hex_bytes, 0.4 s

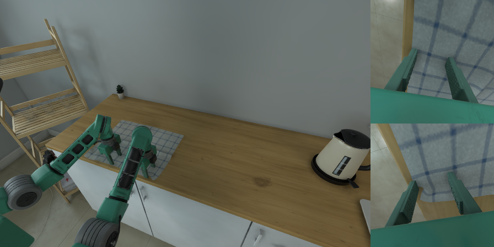R -198 784 583, -1 100 0, 37 0 93, 58. L -393 785 667, 1 100 0, 37 0 93, 55. Base. Camera 1655, -2 63 77, 100 3 0

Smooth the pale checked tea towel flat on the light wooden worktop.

6B67F07658037FA7F38A580080080080080080076E800800800
